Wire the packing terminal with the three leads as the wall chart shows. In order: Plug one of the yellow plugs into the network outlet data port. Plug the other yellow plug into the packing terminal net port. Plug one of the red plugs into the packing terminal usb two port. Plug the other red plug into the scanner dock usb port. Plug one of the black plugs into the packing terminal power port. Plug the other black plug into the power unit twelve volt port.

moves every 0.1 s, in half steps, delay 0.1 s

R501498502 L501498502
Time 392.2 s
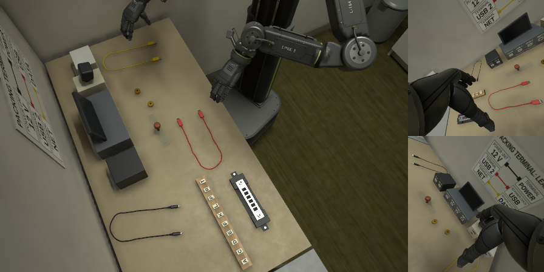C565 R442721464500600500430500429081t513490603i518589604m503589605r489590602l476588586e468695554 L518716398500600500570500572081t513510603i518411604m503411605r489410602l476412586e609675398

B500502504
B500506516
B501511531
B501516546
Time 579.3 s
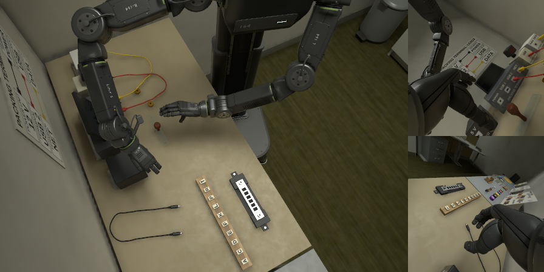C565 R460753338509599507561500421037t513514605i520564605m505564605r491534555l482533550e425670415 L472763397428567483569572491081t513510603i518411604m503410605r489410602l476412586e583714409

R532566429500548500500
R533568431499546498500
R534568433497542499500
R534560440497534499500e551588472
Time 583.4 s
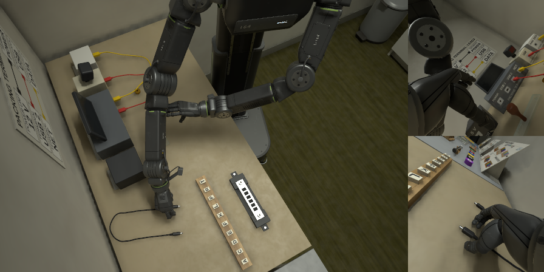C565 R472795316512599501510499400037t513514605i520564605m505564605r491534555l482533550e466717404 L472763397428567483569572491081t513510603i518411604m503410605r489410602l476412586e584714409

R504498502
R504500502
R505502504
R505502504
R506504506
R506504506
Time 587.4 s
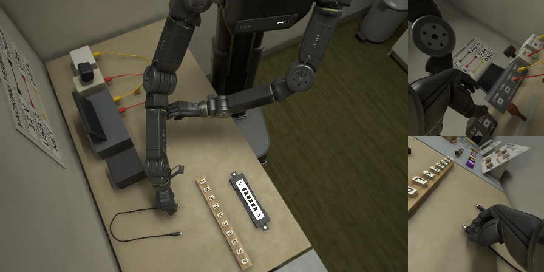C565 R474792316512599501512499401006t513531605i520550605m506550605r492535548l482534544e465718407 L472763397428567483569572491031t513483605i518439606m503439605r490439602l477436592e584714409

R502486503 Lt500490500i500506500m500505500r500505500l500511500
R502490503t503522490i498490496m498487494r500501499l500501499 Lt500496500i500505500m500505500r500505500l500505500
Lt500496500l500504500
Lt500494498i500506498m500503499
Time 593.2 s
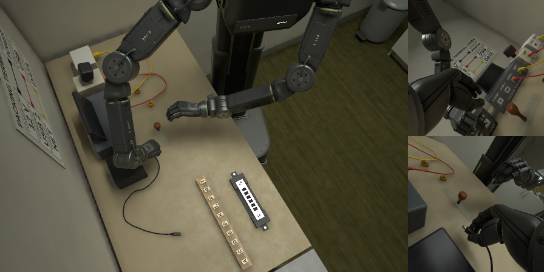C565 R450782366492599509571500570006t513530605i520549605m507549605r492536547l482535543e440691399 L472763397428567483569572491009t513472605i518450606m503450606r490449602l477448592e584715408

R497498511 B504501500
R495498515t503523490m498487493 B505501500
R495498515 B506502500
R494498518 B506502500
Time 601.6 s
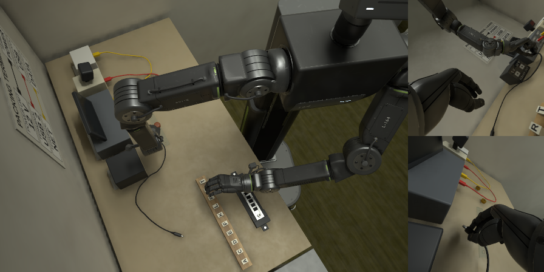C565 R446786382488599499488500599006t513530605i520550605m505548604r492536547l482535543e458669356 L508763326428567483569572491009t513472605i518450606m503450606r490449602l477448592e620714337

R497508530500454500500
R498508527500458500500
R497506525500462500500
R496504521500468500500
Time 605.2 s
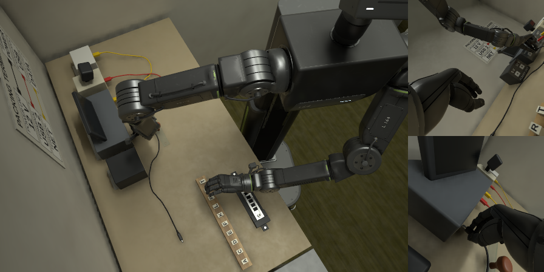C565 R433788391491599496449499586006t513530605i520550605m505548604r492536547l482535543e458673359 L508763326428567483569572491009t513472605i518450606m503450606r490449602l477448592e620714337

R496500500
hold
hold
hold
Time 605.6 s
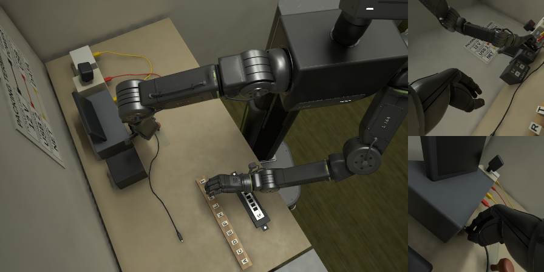C565 R433788391491599495448499585006t513530605i520550605m505548604r492536547l482535543e458673359 L508763326428567483569572491009t513472605i518450606m503450606r490449602l477448592e620714337

hold
R501498502
hold
R498498501
R497496499
R497496499
R495498499
hold
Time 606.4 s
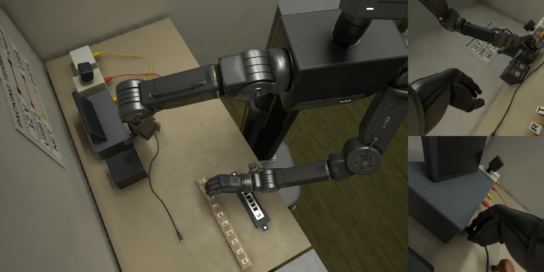C565 R432788391491599496448499585006t513530605i520550605m505548604r492536547l482535543e458673359 L508763326428567483569572491009t513472605i518450606m503450606r490449602l477448592e620714337

R495500499
R496498498
R496498498
hold
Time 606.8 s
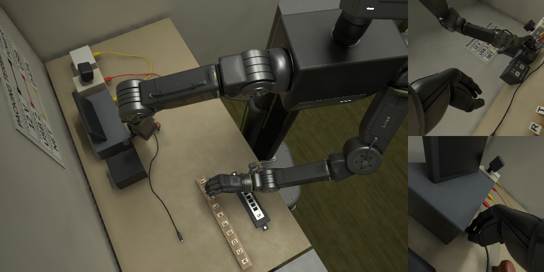C565 R432788390491599496448499585006t512530605i520549605m505548604r492536547l482535543e458673359 L508763326428567483569572491009t513472605i518450606m503450606r490449602l477448592e620714337

R497498499
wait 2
R497498499
R496498498
R493498497
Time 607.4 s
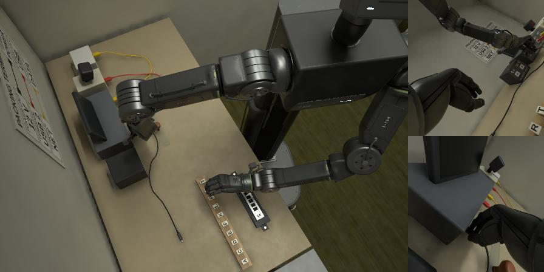C565 R431788390491599496448499585006t512530605i520549605m505548604r492536547l482535543e458673359 L508763326428567483569572491009t513472605i518450606m503450606r490449602l477448592e620714337

R492498495
R490498495
R489498493
R488498491
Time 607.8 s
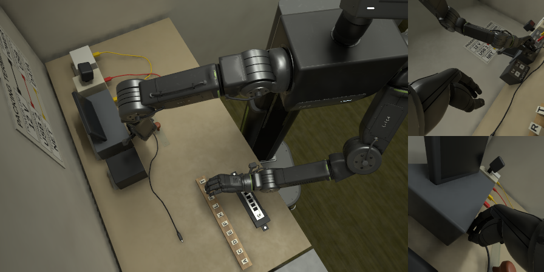C565 R431788390491600496448499586006t511530605i520549605m505548604r492536547l482535543e458673358 L508763326428567483569572490009t513472605i518450606m503450606r490449602l477448592e620714337

R488500491t505523490i498491497m499489495
R488500491
R489500493
hold
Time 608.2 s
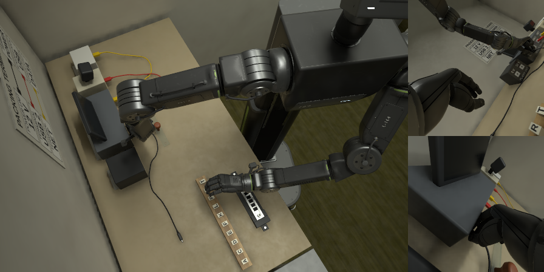C565 R430788389491600496448499586006t511530605i519550605m504548604r492536547l482535543e458673358 L508763326428567483569572490009t513472605i518450606m503450606r490449602l477448592e620714337

hold
hold
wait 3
R491500496498498501500
R490500495
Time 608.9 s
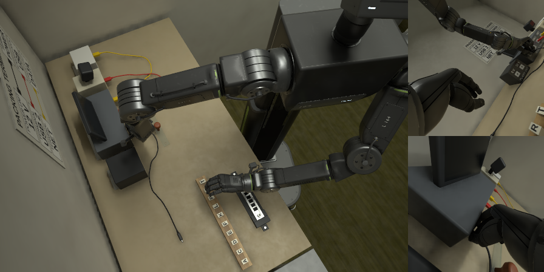C565 R430788389491600496448499586006t511530605i519550605m504548604r492536547l482535543e458673358 L508763326428567483569572490009t513472605i518450606m503450606r490449602l477448592e620714337

hold
hold
R492500495t507524490m501489494
R493500497
R497500499
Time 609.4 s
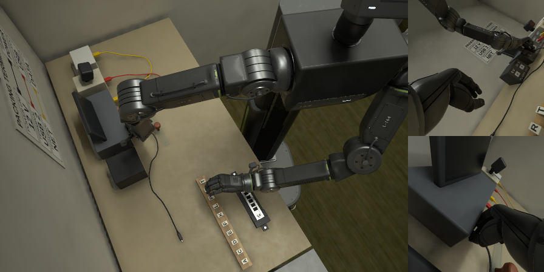C565 R430788389491600495448500585006t511530605i519550605m505548604r492536547l482535543e458673358 L508763326428567483569572490009t513472605i518450606m503450606r490449602l477448592e620714337

R498500501
R501500502
R504500502
R505500504
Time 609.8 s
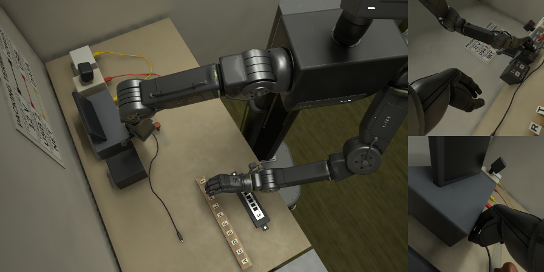C565 R430788389491599495448500585006t512530605i519550605m506548604r492536547l482535543e458673358 L508763326428567483569572491009t513472605i518450606m503450606r490449602l477448592e620714337

R505500504
hold
hold
hold
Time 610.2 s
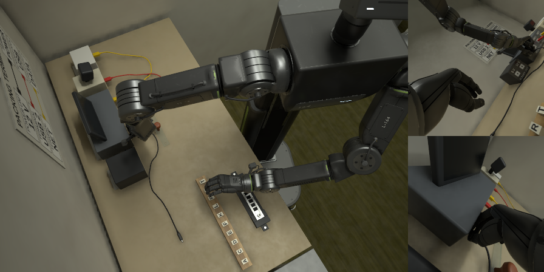C565 R430788389491599495447500585006t513530605i519550605m506548604r492536547l482535543e458673358 L508763325428567483569572491009t513472605i518450606m503450606r490449602l477448592e620714337

Rt504519493i499493497m499492496
Rt501506498i500497499m500497499
Rt500499500i500501500m500501500
Rt500499500i500501500m500501500
Rt500499500i500502500m500502500
Rt500498500i500503500m500503500
Rt500493499i500506500m500506500r500499501l500500501
Rt500488499i500511500m500511500r500500503
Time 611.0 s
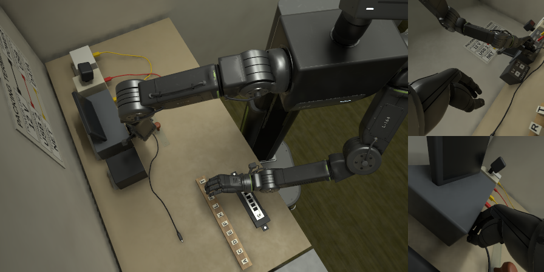C565 R430788390491599495448500585013t513526605i520553605m506551605r492536547l482535543e458673359 L508763326428567483569572491009t513472605i518450606m503450606r490449602l477448592e620714337

Rt500488499i500512500m500512500r500499503l500498504
R503498501t500493500i500507501m499508501r500498506l501497504
Ri500502500r500499504l501499504
Rl501500503
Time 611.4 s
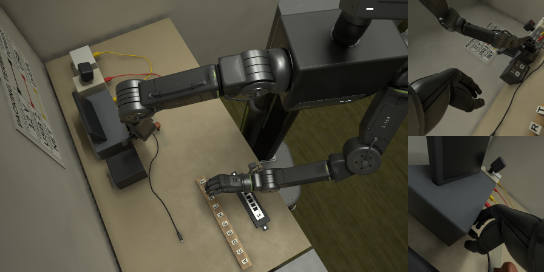C565 R430788390491599495448500585037t513515604i520565606m506563605r492534552l482533547e458673358 L508763326428567483569572491009t513472605i518450606m503450606r490449602l477448592e620714337

Rr500500502
hold
Rl500500501
Rr500500501
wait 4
Re502504492
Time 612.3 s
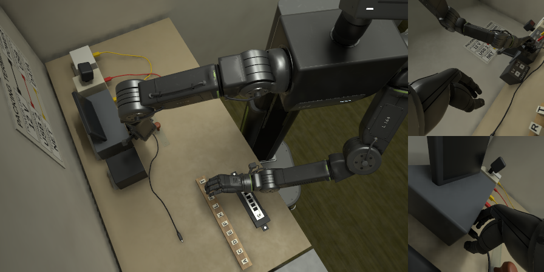C565 R430788389491599495448500585037t513514605i520564605m505564606r492534555l482533550e458673358 L508763326428567483569572491009t513472605i518450606m503450606r490449602l477448592e620714337

R504494502500504500500
R508488505500510500500 L504498500
R514476508500518500500 L505498497500498500500
R523464512500526500500 L508498490
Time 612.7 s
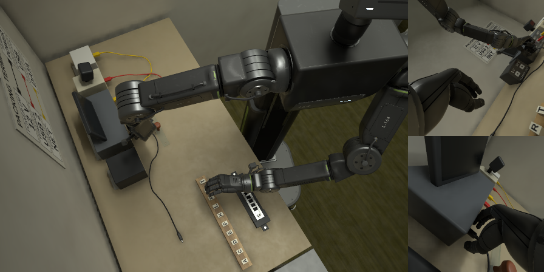C565 R431786390491599495451499587037t513514605i520564605m505564606r492534555l482533550e458671357 L508763325428567483569572491009t513472605i518450606m503450606r490449602l477448592e620714337

R529454513500534500500 L509498488498496501500
R531446512498542501500 L510498485498496501500
R532442506498548501500 L511498484498494501500
R536440494500550500500 L511498484
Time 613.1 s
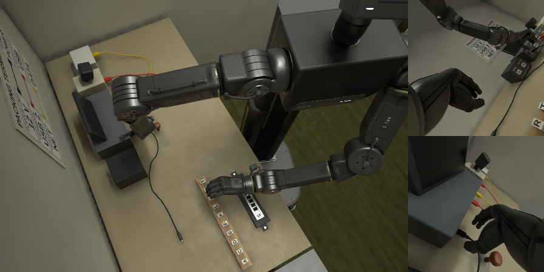C565 R435779391489599497470500595037t513514605i520564605m505564606r492534555l482533550e457664356 L509763323428567481569572492009t513472605i518450606m503450606r490449602l477448592e621714337

R540438481499552498500 L511498484500494500500
R545438466499552498500 L512500481
R546440456499552498500 L512500481500494500500
R548446448499552498500 L512500481498494501500
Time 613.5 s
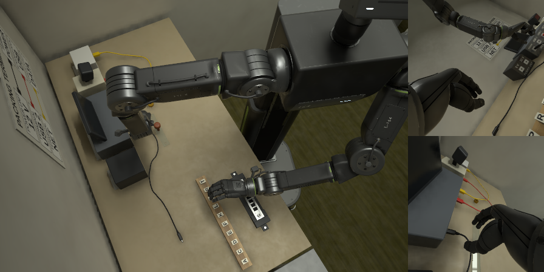C565 R442768386488599500500500600037t513514605i520564605m505564606r492534555l482533550e456653356 L511763319429567479569572494009t513472605i518450606m503450606r490449602l477448592e622714336

R546450444501552497500 L511498484
R543454444501552497500 L511498484497496499500
R539460444499552498500 L510498482497494499500
R535466446499552498500 L510500482
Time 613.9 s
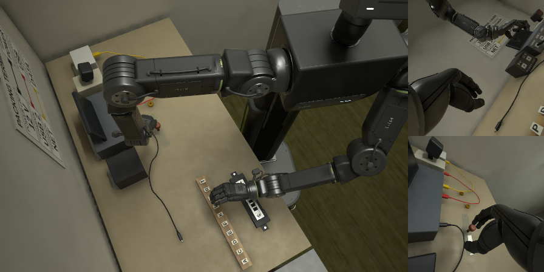C565 R447762379489599503524500597037t513514605i520564605m505564606r492534555l482533550e457646356 L512763317429567477569572495009t513472605i518450606m503450606r490449602l477448592e623714336

R532472448499552498500 L510500482500494500500
R529474447499552498500 L512500481500494500500
R527476448499552498500 L512500481
R526478447499552498500 L513500483498494501500
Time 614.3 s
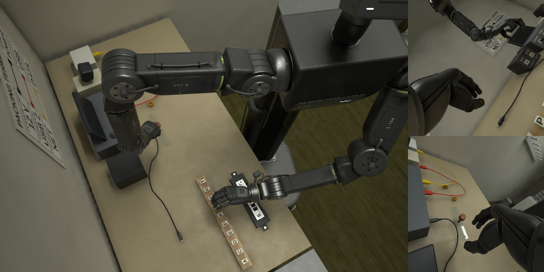C565 R452758369491599506553500585037t513514605i520564605m505564606r492534555l482533550e457642357 L514763313430567474569572497009t513472605i518450606m503450606r490449602l477448592e624714336

R525478448499552498500 L513500483
R522480447499552498500 L511498484498494501500
R522480447499552498500 L510498482
R522482447499552498500 L510498482498494501500
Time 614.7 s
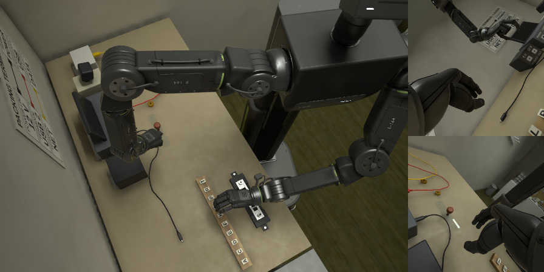C565 R455755362493599508572500569037t513514605i520564605m505564606r492534555l482533550e457641357 L515763311430566472569572498009t513472605i518450606m503450606r490449602l477448592e625715336

R523484449499552498500 L510498482
R521484450497552499500 L511498484498494501500
R519486451497552499500 L511498484
R519488451497552499500 L511498484499494498500
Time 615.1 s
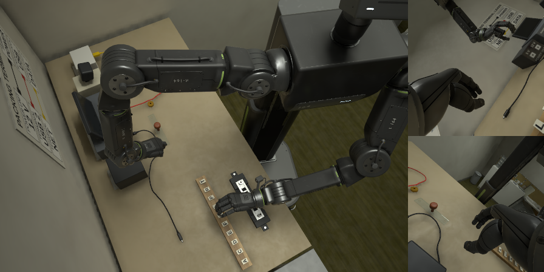C565 R458753354495599509589500547037t513514605i520564605m505564606r492534555l482533550e457641358 L517763307431566470569572500009t513472605i518450606m503450606r490449602l477448592e626714335

R518490452497552499500 L513498483
R518492452497550499500 L513498483500494500500
R519494454497550499500e497506511 L512498481498494501500
R520494455499550498500 L510500482498494501500e500504504
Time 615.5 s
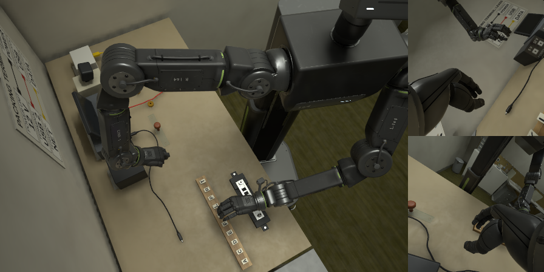C565 R461752346498600509598500521037t513514605i520564605m505564606r492534555l482533550e457641359 L518763304432566468569572501009t513472605i518450606m503450606r490449602l477448592e627714335

R518496456499552498500 L510500482
R516498457499552498500 L510500482498496501500
R515500458500552500500 L512498481498494501500
R515500458500552500500 L512498481
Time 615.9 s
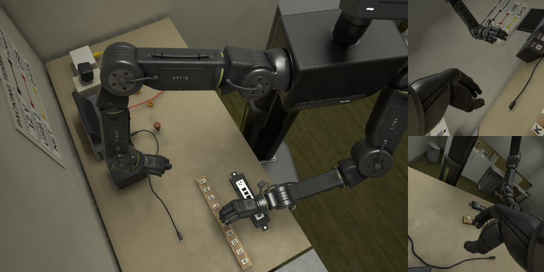C565 R464751338501600509599500489037t513514605i520564605m505564606r492534555l482533550e457641360 L520763301433565465569572503009t513472605i518450606m503450606r490449602l477448592e627715335

R516500460500552500500 L511498484499494498500
R516502460498552501500 L511498484
R516502460498552501500 L511498484499494498500
R514504461498552501500 L512498481498494501500
